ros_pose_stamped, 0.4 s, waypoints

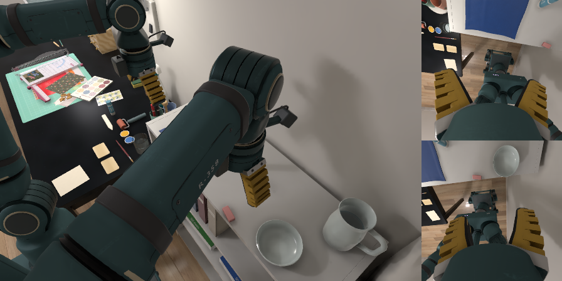R 430 -178 315, 0 0 -100, 4 -100 0, 69. L 432 170 292, 0 0 -100, 0 -100 0, 87. Camera 250 -358 689, 39 55 -74, 80 -60 -2
right_pose: {position: {x: 0.4302, y: -0.1775, z: 0.3150}, orientation: {x: -1.000, y: -0.022, z: 0.001, w: 0.000}}
right_gripper: {position: 0.0693}
left_pose: {position: {x: 0.4323, y: 0.1702, z: 0.2923}, orientation: {x: 1.000, y: 0.000, z: 0.000, w: 0.000}}
left_gripper: {position: 0.0872}

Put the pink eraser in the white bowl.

right_pose: {position: {x: 0.4524, y: -0.1486, z: 0.2153}, orientation: {x: -0.964, y: -0.265, z: 0.002, w: -0.001}}
right_gripper: {position: 0.0540}
left_pose: {position: {x: 0.4326, y: 0.1703, z: 0.2923}, orientation: {x: 1.000, y: 0.000, z: 0.000, w: 0.000}}
left_gripper: {position: 0.0870}
